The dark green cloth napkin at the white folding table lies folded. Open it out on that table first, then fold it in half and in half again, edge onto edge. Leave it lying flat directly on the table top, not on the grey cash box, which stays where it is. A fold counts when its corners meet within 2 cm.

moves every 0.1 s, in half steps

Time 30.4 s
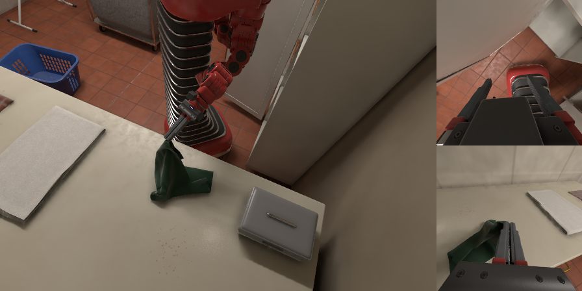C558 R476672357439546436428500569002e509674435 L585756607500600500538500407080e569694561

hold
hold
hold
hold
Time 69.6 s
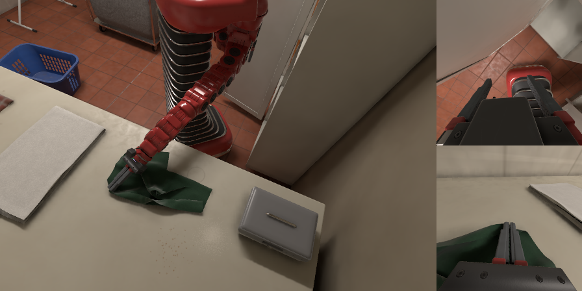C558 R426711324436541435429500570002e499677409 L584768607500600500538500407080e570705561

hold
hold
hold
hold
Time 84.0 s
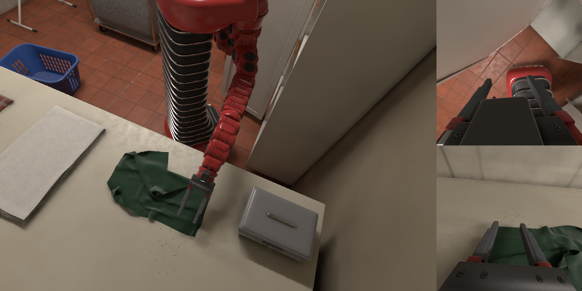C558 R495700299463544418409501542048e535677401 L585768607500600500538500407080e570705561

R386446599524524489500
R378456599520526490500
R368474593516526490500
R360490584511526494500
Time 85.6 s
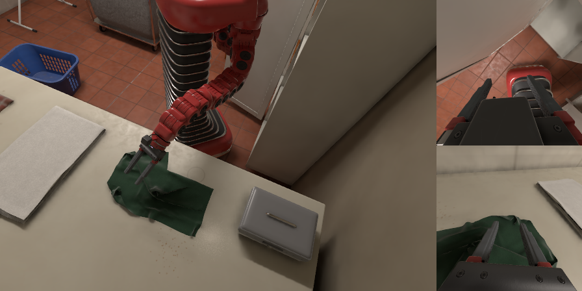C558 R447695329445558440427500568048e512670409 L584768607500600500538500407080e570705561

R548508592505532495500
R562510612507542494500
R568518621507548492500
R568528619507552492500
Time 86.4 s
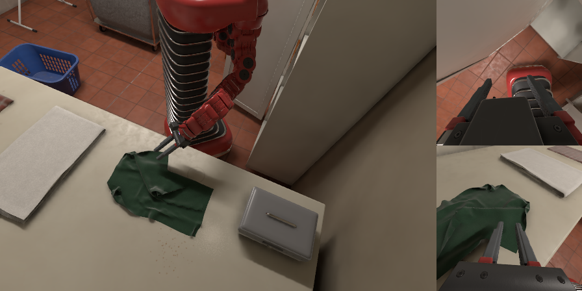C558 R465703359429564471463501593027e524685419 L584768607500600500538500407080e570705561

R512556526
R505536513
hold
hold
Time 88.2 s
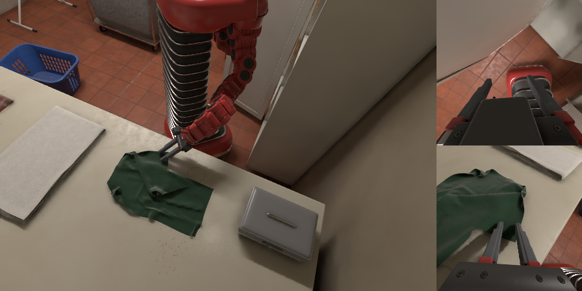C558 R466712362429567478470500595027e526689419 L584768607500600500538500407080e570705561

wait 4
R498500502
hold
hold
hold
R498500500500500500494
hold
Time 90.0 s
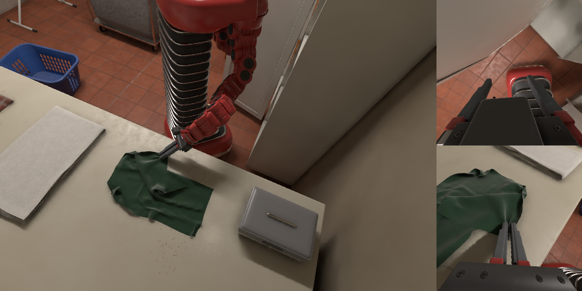C558 R466712362429567478470500595006e526689419 L584768607500600500538500407080e570705561

R498500502500500500497
hold
hold
R498500500
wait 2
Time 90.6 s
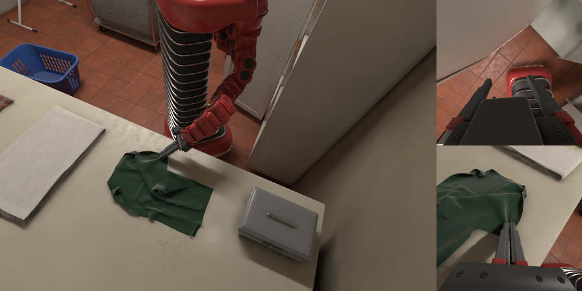C558 R466712362429567478470500595002e526689419 L584768607500600500538500407080e570705561

R497480507499500506500
R494458511497502513500
R488442523493500518500
R482436532492498520500
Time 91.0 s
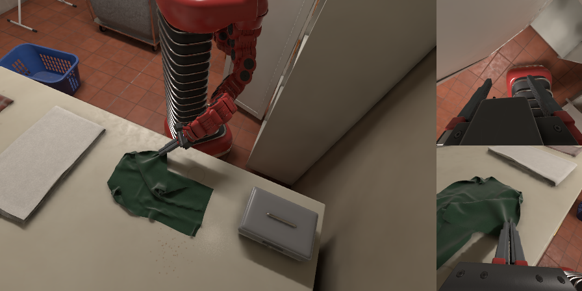C558 R466707364425562477471500596002e526689420 L584768607500600500538500407080e570705561

R476438542492496522500
R473440547493496524500
R473446547492496522500
R475452546494498520500
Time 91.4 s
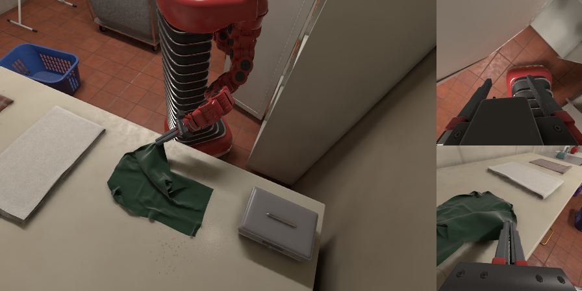C558 R463698370419552473468500595002e520691428 L584768607500600500538500407080e570705561

R480466533497498515500
hold
hold
hold
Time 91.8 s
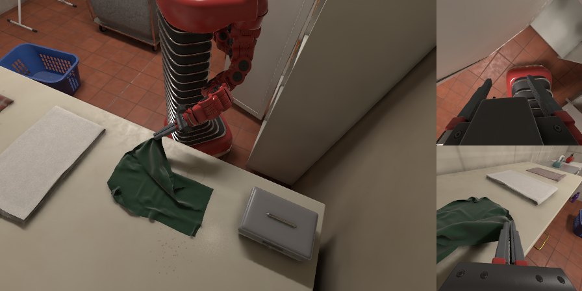C558 R461695373417547472468499595002e516691432 L584768607500600500538500407080e570705561

hold
hold
hold
hold
R496498503
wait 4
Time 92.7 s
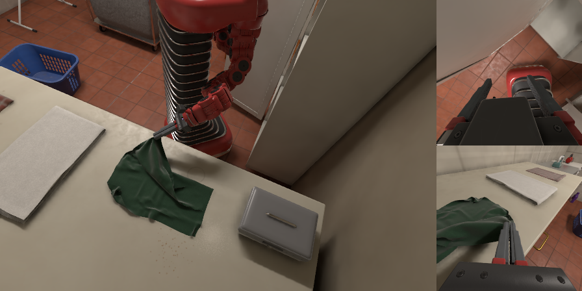C558 R460695374417547472468499595002e516691432 L584768607500600500538500407080e570705561

R488504523496500503500
R478510543495500507500e468530543
R468516564494500509500e457544566
R463522575496500511500e455548577
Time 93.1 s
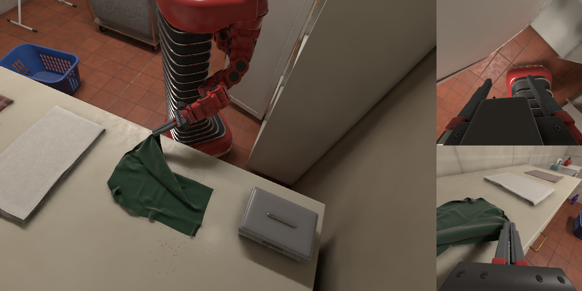C558 R458696379415544470467500595002e513694437 L584768607500600500538500407080e570705561

R461528580497500507500e455544577
R463536579500500502500
R465546577501500496500
R468550572503500493500
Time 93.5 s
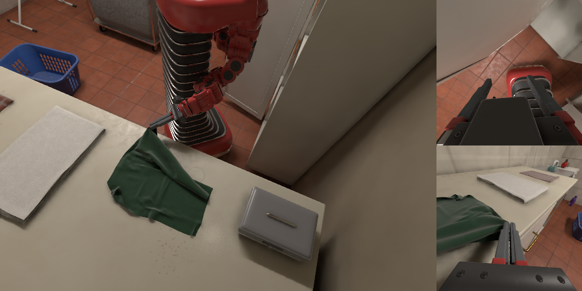C558 R453701391414542470467501594002e506701448 L584768607500600500538500407080e570705561

R473558565504502491500
R479558555504502489500
R484544540
hold
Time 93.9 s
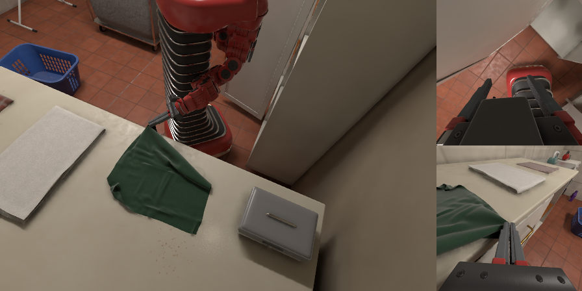C558 R450709399416546471468501595002e503706457 L584768607500600500538500407080e570705561

hold
hold
hold
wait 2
R500498500500500500528
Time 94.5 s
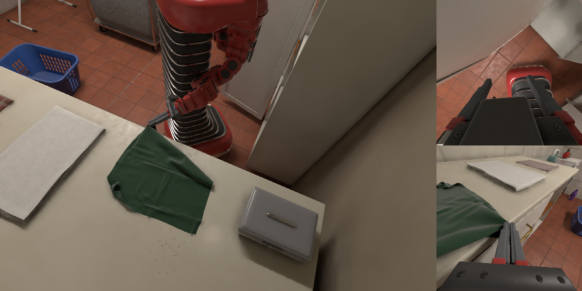C558 R450710399416547471468501595002e503707458 L584768607500600500538500407080e570705561

hold
hold
hold
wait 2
R504472489499496506494
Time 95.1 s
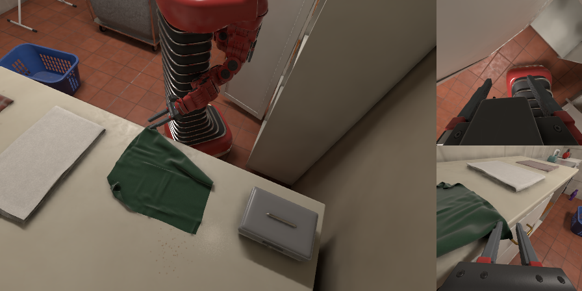C558 R450710399416547471468501595030e503707458 L584768607500600500538500407080e570705561

R515446474496490511500
R540434445498480509500
R565438419501472504500
R585450396504466497500e529464433
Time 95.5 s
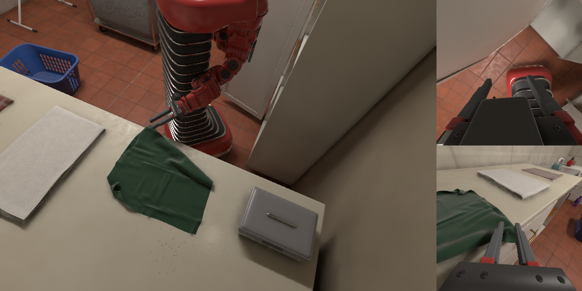C558 R454703393417543464460500592024e504703455 L584768607500600500538500407080e570705561

R597458386505464493500
R604468382506464491500
R606470384506464489500
R611478385506462491500
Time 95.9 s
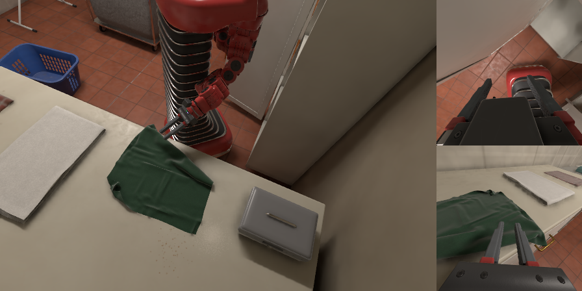C558 R469697375427548452444499583024e509697443 L584768607500600500538500407080e570705561

R615486388506460491500
R620492391506458491500
R623500397508458490500
R624504400509456492500
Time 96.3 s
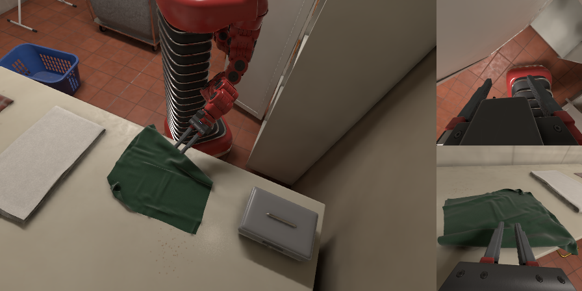C558 R485696360439553441431499572024e517692433 L584768607500600500538500407080e570705561

R621504405507458492500e538470459
R607504416507462492500e536472466 Le500500500
R590502430505468493500e533476473 Le500500502
R560502455
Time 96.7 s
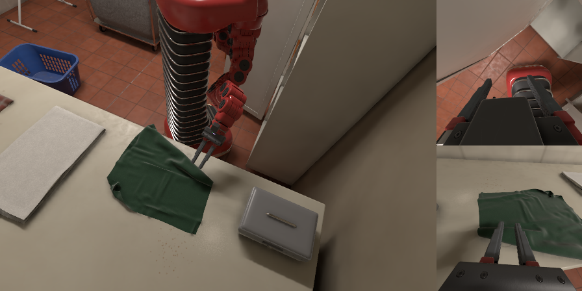C558 R504697344456558432416499554024e523688427 L585768607500600500538500407080e570705561

R534498475
R512498491
hold
hold
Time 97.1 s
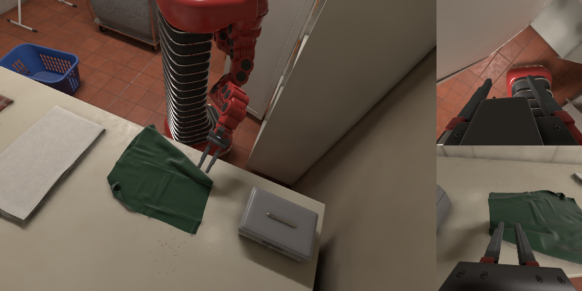C558 R509697341460559430413500550024e525687425 L584768607500600500538500407080e570705561

hold
R505522485505492497500
R512546469511486494500
R515570464515484493500
R514574470513486493500
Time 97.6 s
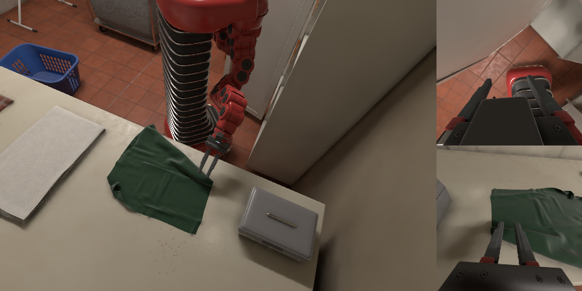C558 R509701338463562431412500547024e526688423 L584768607500600500538500407080e570705561

R509560486511490494500
R505534495505494497500
hold
hold
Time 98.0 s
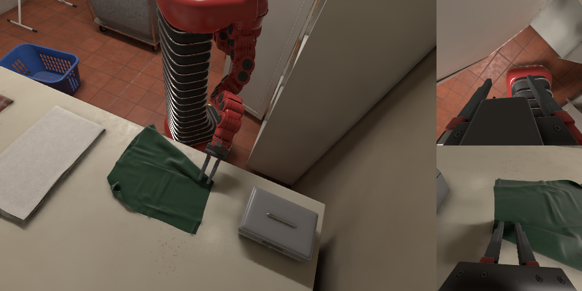C558 R511710335469567432409500542024e527690423 L584768607500600500538500407080e570705561

R498500500
hold
hold
R498500500
R498504500
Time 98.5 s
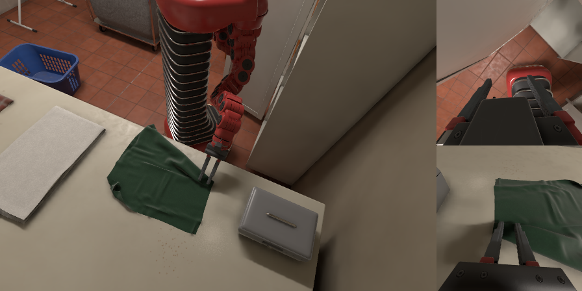C558 R511710335469567432409500542024e527691423 L584768607500600500538500407080e570705561

R498506500
R498508502
R498508502
R498508502
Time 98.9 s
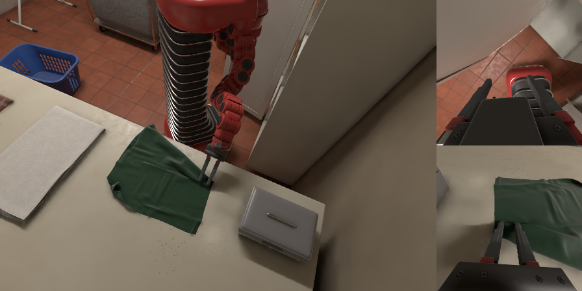C558 R511711335469567432409500542024e527691423 L584768607500600500538500407080e570705561

R498508500
R498508500
R498508500
R498498500
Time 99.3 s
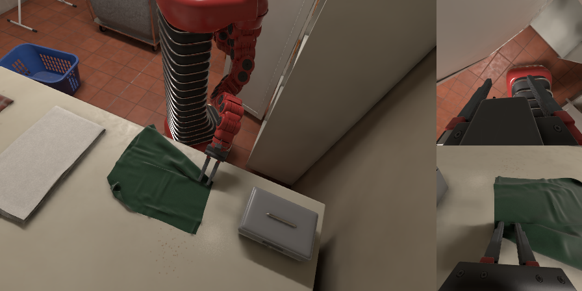C558 R511712335469566432409500542024e527692423 L584768607500600500538500407080e570705561

hold
R498498500
hold
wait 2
R498498502500500500494
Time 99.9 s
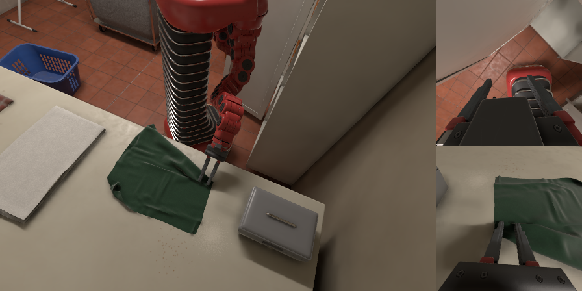C558 R511712335469567432409500542024e527692423 L584768607500600500538500407080e570705561

hold
hold
R498498500500500498494
hold
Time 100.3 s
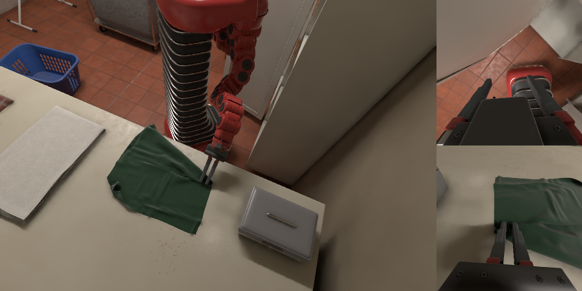C558 R511712335469567432409500542013e527692423 L584768607500600500538500407080e570705561

R498498500500500500496
R498498500500500500500
R498500502500500500497
hold
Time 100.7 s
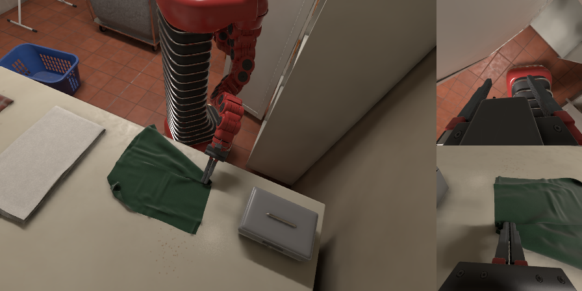C558 R511712335469567432409500542002e527692423 L584768607500600500538500407080e570705561

R496500503
hold
R496500501500500500497
hold
hold
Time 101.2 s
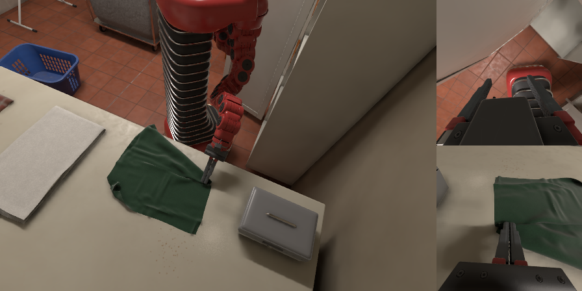C558 R511712335469567432409500542002e526692423 L584768607500600500538500407080e570705561

R491476496498502500504
R483454489496504501500
R473434479493506504500
R468426472493508504500
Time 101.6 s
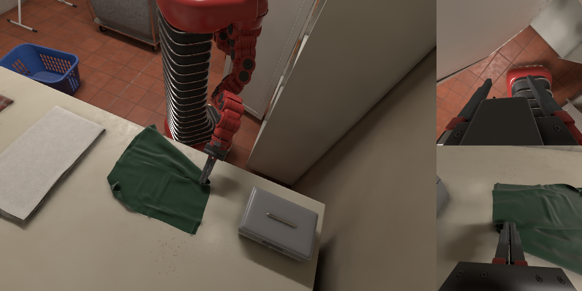C558 R509706333467565432410500543002e527689422 L584768607500600500538500407080e570705561

R462426467493508504500
R461428461493508504500
R457430462493508504500
R460436463493508506500
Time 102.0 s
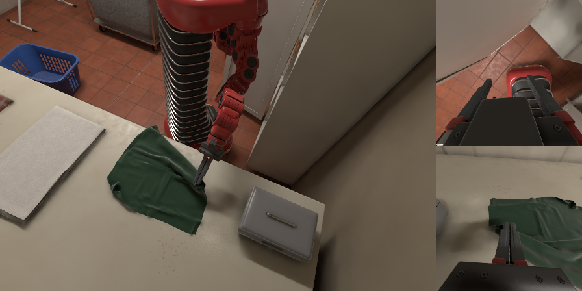C558 R503696327464563431412501547002e531681416 L584768607500600500538500407080e570705561

R470452476
hold
R493484495496502503500
R496492499
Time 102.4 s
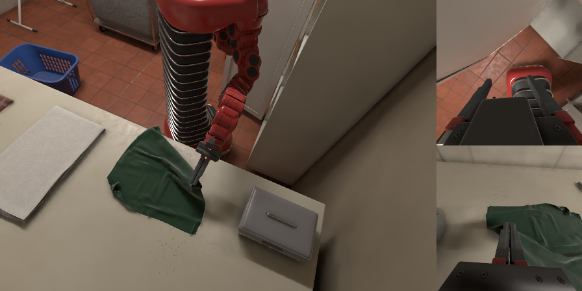C558 R500691325461561431413500549002e534676413 L584768607500600500538500407080e570705561

hold
hold
hold
R492472489494500501500
R485448479489500504500
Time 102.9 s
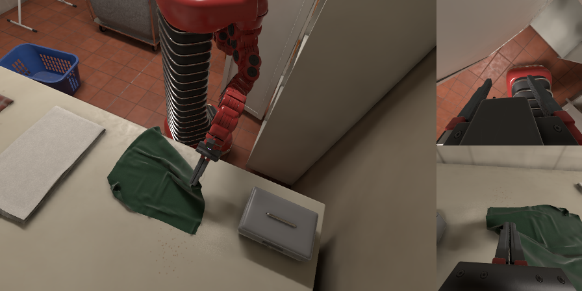C558 R500690324461560430413500549002e534676413 L584768607500600500538500407080e570705561

R479424470483502508500
R479416466482502510500
R477412466482502510500
R479418468482502510500
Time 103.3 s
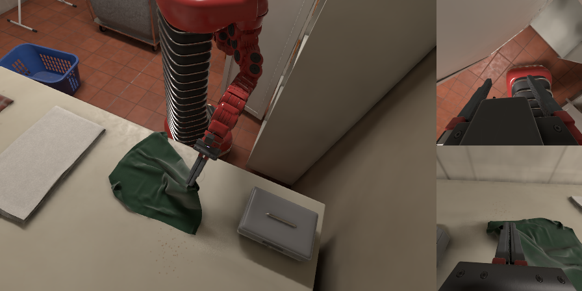C558 R497678319458552426413500549002e537670410 L585768607500600500538500407080e570705561

R483440479
R491462488
hold
hold
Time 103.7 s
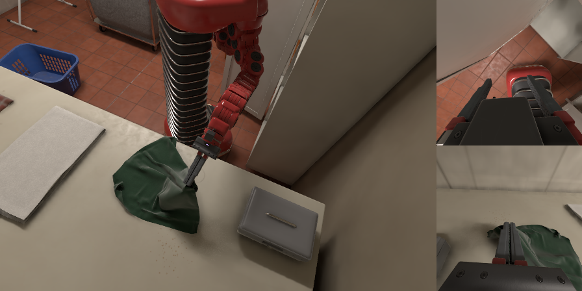C558 R496672316456547423413500550002e538666408 L584768607500600500538500407080e570705561

hold
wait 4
R474514503502504500500
R452532506504508497500
R432548508505510497500
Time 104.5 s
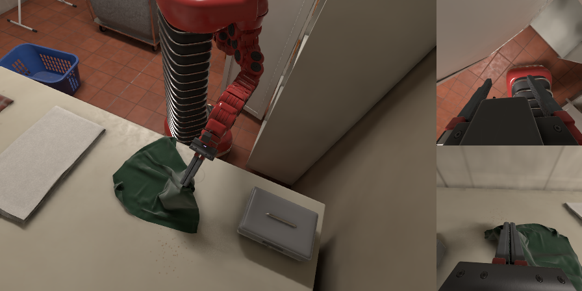C558 R492675317455549425414500552002e538667408 L585768607500600500538500407080e570705561

R428556509505510497500
R428562509505510497500
R433568510507508494500
R435572510507506494500e461524498
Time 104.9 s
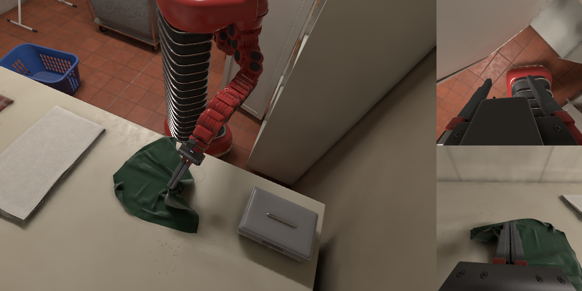C558 R481685318452552429417500556002e533668408 L584768607500600500538500407080e570705561

R437572509507506494500e454532497
R440578508e456540497
R443580510505504497500e462538502
R449580509505502497500e464536503
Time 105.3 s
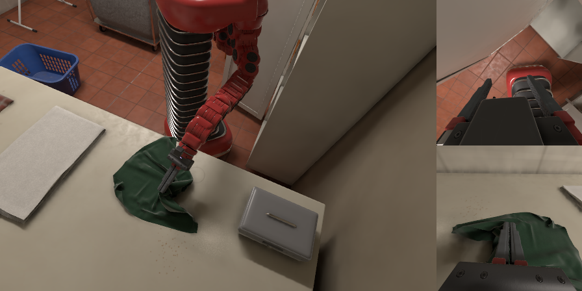C558 R472697319452555432418500558002e527673408 L584768607500600500538500407080e570705561

R453574510505502497500e460542504
R465552507e466536503
hold
hold
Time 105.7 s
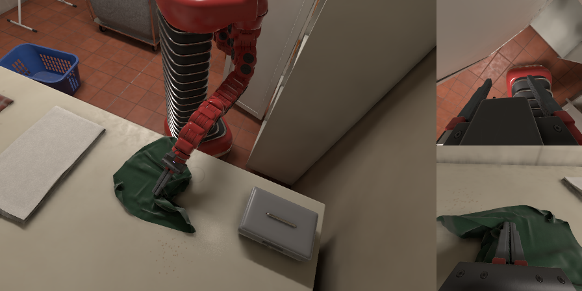C558 R467705320452557434419499558002e522678408 L584768607500600500538500407080e570705561

hold
hold
hold
hold
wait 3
